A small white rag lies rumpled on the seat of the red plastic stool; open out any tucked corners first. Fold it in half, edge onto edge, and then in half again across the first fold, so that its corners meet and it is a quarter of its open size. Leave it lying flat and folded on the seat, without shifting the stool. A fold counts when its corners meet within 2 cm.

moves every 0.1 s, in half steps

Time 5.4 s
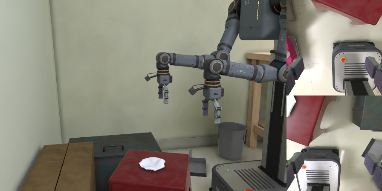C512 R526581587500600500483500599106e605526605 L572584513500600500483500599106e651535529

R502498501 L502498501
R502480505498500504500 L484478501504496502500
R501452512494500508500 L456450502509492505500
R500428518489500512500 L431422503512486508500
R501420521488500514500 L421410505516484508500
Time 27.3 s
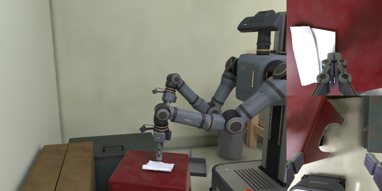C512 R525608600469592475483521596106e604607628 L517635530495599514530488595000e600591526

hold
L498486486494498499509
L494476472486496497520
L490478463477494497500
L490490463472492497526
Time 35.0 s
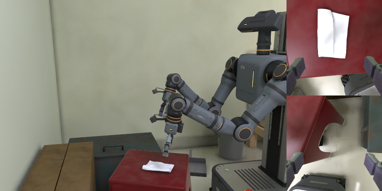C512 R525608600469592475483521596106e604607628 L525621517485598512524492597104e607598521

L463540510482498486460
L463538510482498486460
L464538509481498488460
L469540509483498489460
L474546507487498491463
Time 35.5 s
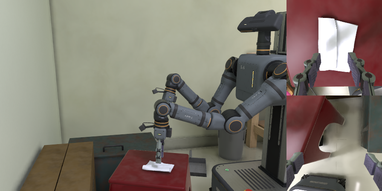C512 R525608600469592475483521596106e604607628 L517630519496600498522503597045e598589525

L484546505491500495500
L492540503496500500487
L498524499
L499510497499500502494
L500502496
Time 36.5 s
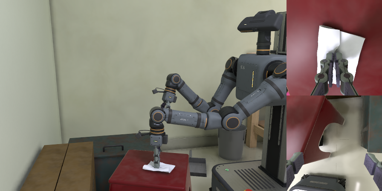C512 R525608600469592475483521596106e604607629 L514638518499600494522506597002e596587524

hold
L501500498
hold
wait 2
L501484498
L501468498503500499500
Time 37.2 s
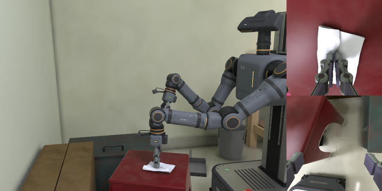C512 R525608600469592475483521596106e604607628 L514638518499600494522506597002e596587524

L502456501508500497500
L504454502515500497500
L503456504521500495500
L503462504524500492500
L503474504519500494500
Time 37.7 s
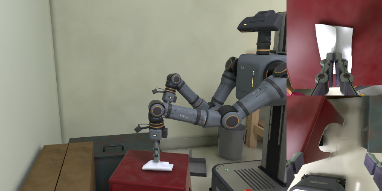C512 R525608600469592475483521596106e604607629 L514629519502600505522495597002e593584521

hold
L502494501
hold
hold
hold
hold
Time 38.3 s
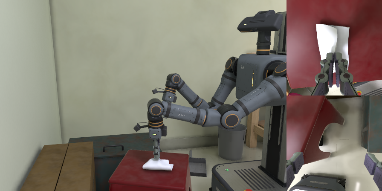C512 R525608600469592475483521596106e604607629 L514627519503600509522490597002e593583519

hold
hold
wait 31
L506504519500496500500
L510512539502494501500
L511522548501494503500
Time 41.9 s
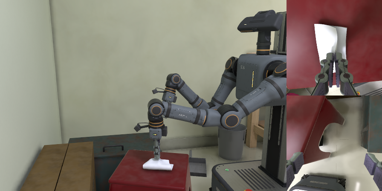C512 R525608600469592475483521596106e604607628 L515628522503599510520490597002e593584521

L510528541501494503500
L509534527
L506534514
L503524508
hold
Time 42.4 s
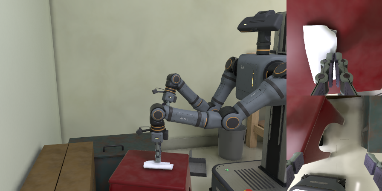C512 R525608600469592475483521596106e604607628 L516635528502599510518490598002e596587525

hold
hold
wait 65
L501502498
L501504498500500500510
L501504498500500500507
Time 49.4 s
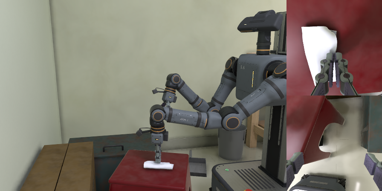C512 R525608600469592475483521596106e604607628 L516636528502599510518490598002e596587525

hold
L502498501
L502498501500500500510
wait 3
L503496499
hold
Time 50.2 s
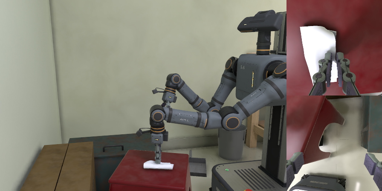C512 R525608600469592475483521596106e604607628 L516636528502599510518490598010e596587525

hold
hold
L502494501
L501472503
L502450505500498500510
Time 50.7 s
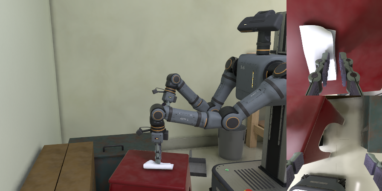C512 R525608600469592475483521596106e604607628 L516634528502599510518490598018e596587525

L505440507502480501500
L511450505503462499520
L513466502504446497500
L514478498506440496522
L514484498506438496500
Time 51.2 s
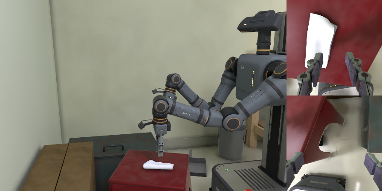C512 R525608600469592475483521596106e604607628 L518625529499599513485487598049e597588526

L514484498506436496516
L514486498506436496500
L513486497506438496517
L513488497509438496500
L513488497510438494517
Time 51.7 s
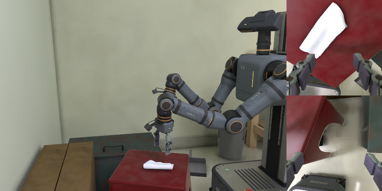C512 R525608600469592475483521596106e604607629 L521622528494598516440483578073e600592526

L514488498510438494500
L514490498510438494516
L513490500510438494500
L514490498510438494517
L514490498511438492500
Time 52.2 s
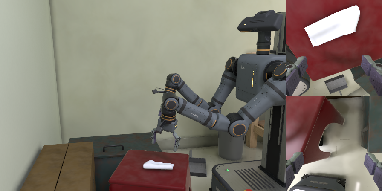C512 R525608600469592475483521596106e604607629 L523620528490597520410483540102e604595526

L512490499511442492500
L509492500510460494500
hold
hold
hold
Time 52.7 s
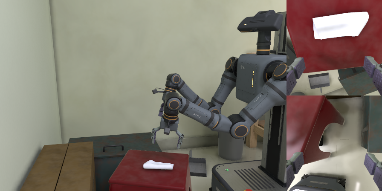C512 R525608600469592475483521596106e604607628 L525619528488597522403484518103e605596525

L490506497495500497481
L482514495489500495462
L476522494488498494500
L476524494488498494460
L474522494487498495460
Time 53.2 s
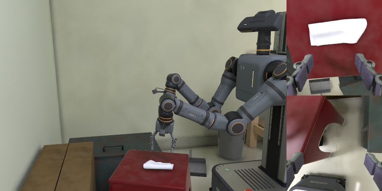C512 R525608600469592475483521596106e604607628 L520623527493599515402490518071e602593525

L474520494485500495460
L474520494485500495463
L474522494488500494460
L477524493488498494500
L477528493487500495480
